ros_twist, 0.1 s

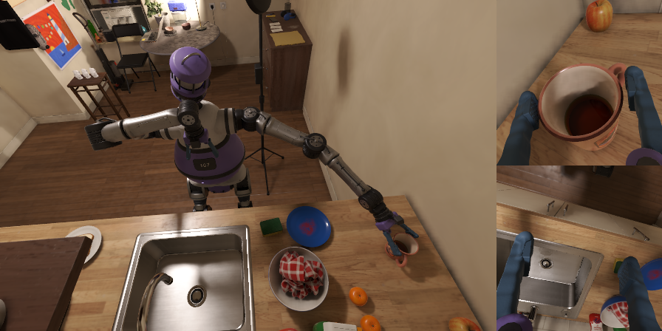R 304 47 335, 0 0 -100, 0 100 0, 100. L 643 819 94, 77 50 -41, 54 -84 0, 100. Camera 925 241 1004, -63 -1 -78, 6 100 -6

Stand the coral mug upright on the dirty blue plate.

right_twist: {linear: {x: 0.000, y: 0.000, z: 0.000}, angular: {x: 0.00, y: 0.00, z: 0.00}}
right_gripper: {position: 0.100}
left_twist: {linear: {x: 0.000, y: 0.000, z: 0.000}, angular: {x: 0.00, y: 0.00, z: 0.00}}
left_gripper: {position: 0.060}
